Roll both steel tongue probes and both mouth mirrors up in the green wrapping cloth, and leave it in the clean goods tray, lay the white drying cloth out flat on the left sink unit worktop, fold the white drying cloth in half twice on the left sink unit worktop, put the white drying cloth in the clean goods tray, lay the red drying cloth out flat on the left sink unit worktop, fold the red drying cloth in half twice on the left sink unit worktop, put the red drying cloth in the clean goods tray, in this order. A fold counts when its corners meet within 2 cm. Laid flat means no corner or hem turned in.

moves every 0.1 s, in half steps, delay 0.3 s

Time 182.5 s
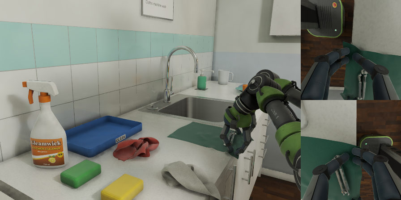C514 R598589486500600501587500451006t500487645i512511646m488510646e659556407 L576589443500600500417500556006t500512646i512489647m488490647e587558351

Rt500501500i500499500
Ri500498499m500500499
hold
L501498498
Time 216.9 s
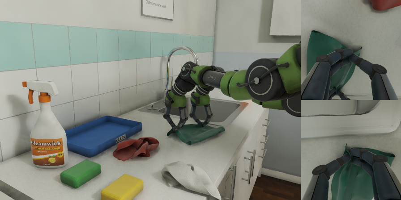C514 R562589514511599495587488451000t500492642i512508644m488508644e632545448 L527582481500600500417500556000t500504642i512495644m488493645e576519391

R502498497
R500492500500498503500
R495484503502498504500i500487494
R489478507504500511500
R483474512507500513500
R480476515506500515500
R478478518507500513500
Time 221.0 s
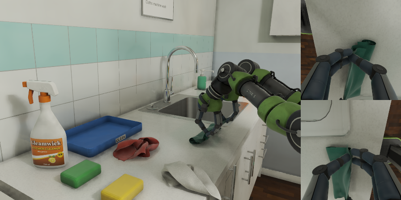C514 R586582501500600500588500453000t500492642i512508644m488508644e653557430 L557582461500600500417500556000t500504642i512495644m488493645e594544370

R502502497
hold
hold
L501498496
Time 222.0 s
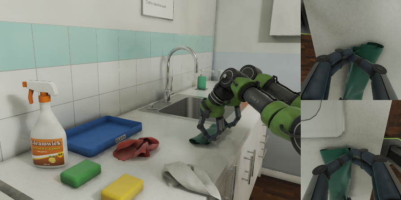C514 R588586500500600500588500453000t500492642i512508644m488508644e655557427 L558586460500600500417500556000t500504642i512495644m488493645e595546368

R521502486t500491502i500509501m500509501 L520502485t500518504i500485502m500487502
R526500483t500486503i500513502m500512502 L524500483m500489501
R532500479t500484503i500514502m500514502 L529500480
R534500476 L534500476t500504500i500496500m500496500
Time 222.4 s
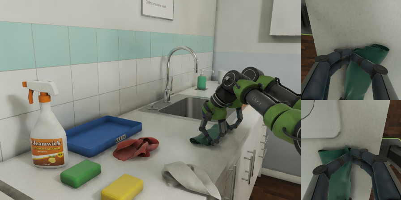C514 R590587498500600500588500453000t500491643i512508644m488509645e658558425 L560587458500600500417500556007t500512644i512488646m488488646e596547366

R538500474t500494501i500506501m500506501 L538500474t500504500i500496500m500496500
R541500471m500503500 L541500471
R542498472t500497500i500503500m500503500 L541498471t500504500i500496500m500495500
R542498472m500503500 L538496471i500497500
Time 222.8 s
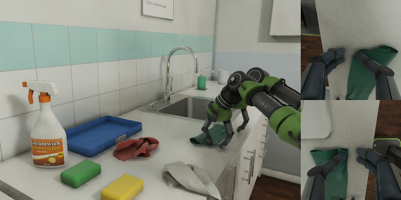C514 R595588495500600500588500453029t500476646i512522646m488522647e661559421 L565588456500600500417500556027t500523646i512479647m488479647e598549362

R537486476t500496500i500505500m500505500 L535484474t500505500i500495500m500495500
R529466480 L529464480m500496500
R521452486t500496500i500505500m500505500 L524452483t500504500i500495500m500496500
R514450488m500503500 L517452488i500497500
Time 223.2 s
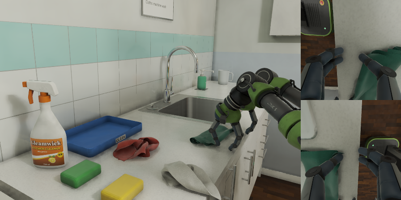C514 R601588491500600500588501453035t500473646i512525647m488525647e666559415 L571587451500600500417500556035t500527646i512475647m488474647e601551358

R509462492 L512464491
R507476495 L505478494
R502488497
hold
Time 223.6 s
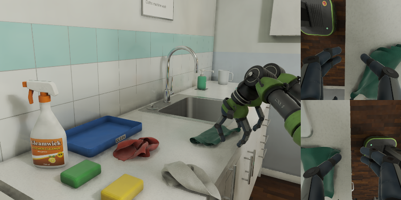C514 R605581489500600501588501453044t500469646i512530647m488530647e666559415 L575581449500600500417500556044t500531646i512470647m488470647e602551358

hold
hold
R484496508t500499500 L484496508501502498500
R467494520500502500500t500498500i500501500m500501500 L462494519
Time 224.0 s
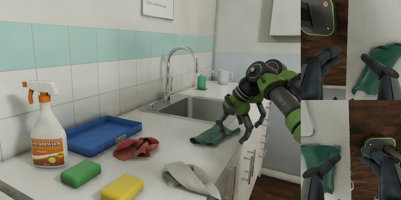C514 R605579489500600500588500453045t500469646i512530647m488530647e666559415 L575579449500600500417500556045t500531646i512470647m488470647e602551358

R443490534500504500500 L433490536501504498500
R424490544500504500500i500502500m500502500 L412492547500506500500
R416492548500506500500 L402494553500508500500
R417498547500506500500t500499500 L405500550t500499500i500501500m500501500
R424504542500506500500m500501500 L413506546502506501500
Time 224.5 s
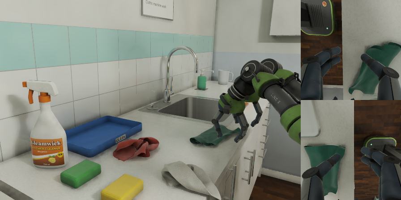C514 R599578493500600500588500452047t500467646i512531647m488531647e660559422 L569578452501600500418501558045t500531646i512470647m488470647e598549363

R432510538500506500500 L422510540
R445510531 L436510533i500501500
R457510522502504501500 L450508524
R474506513 L470506515
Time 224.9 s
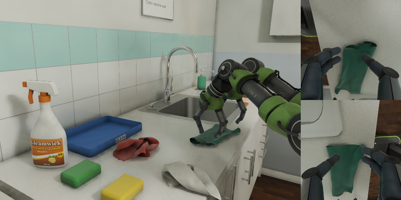C514 R586579501501600499586499449049t500467646i512532647m488532647e651556432 L554579461501600499421501561043t500531646i512470647m488470647e591543371

R486502504
hold
hold
hold
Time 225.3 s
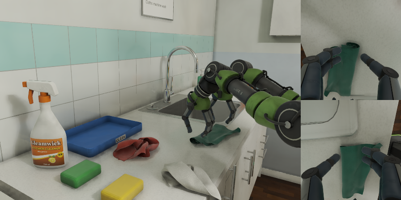C514 R579581505501600500585499447049t500466646i512532647m488532647e648555435 L546581466501600500421501561043t500531646i512471647m488471647e588540375

hold
R500504497 L501504498500502500500
R500508497498500499500 L503508500500502497500
R498516496 L502516501
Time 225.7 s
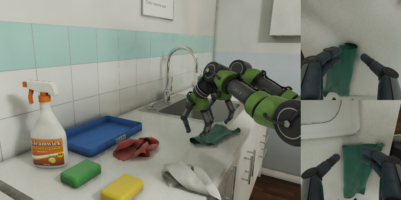C514 R579580505500600500585500447049t500466646i512532647m488532647e648555435 L545580466500600500421500561043t500531646i512471647m488471647e588540375

R497522495498500499500t500501500i500499500m500499500 L503522502498500496500
R495526496498500496500 L503526502495500496500
R495528496 L503528502495500496500
R495524496498502496500 L503524502
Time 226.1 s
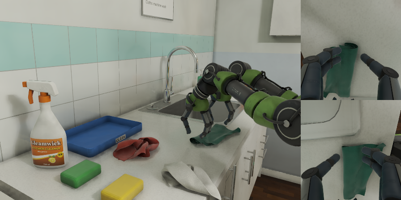C514 R579582505501600499585499447049t500466646i512532647m488532647e648555435 L546582466501600500421501562043t500531646i512471647m488471647e588539375

R497520495 L502518501500500497500
L503510500
L501504498
hold
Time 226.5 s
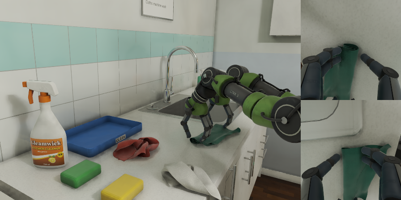C514 R578587505503600498585496447047t500467646i512532647m488532647e647555435 L546587467503600497421504562043t500531646i512471647m488471647e587538377

hold
hold
hold
Lm500501500
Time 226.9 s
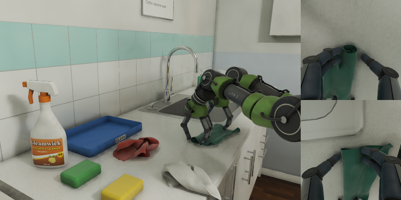C514 R578588505503600498584496447047t500467646i512532647m488532647e647555435 L546588468504600497421505562043t500531646i512471647m488471647e587538377

R501500498
R501504498 L501502496498500499500
R501506498500498500500
R500502497
L500498497
R501500496
Rt500499500
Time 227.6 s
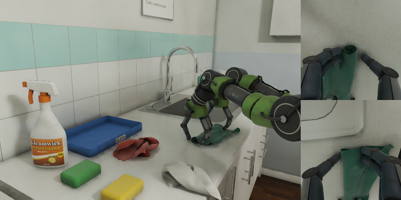C514 R578588505503600498585496447047t500468646i512532647m488532647e647555435 L546588467505600497422506562043t500531646i512471647m488471647e587538377

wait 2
R501500496501500498500t500502500i500498500m500498500 Lt500497499i500502499m500502499
Rt500508498i500494499m500494499 L501498498499500502500t500492498i500505499m500505499
Rt500515497i500489498m500489498 Lt500494500i500505500m500505500
R500500497500500497500t500522493i500483496m500483496
Rt500520494i500484496m500483496 Lt500497501i500504501m500504501
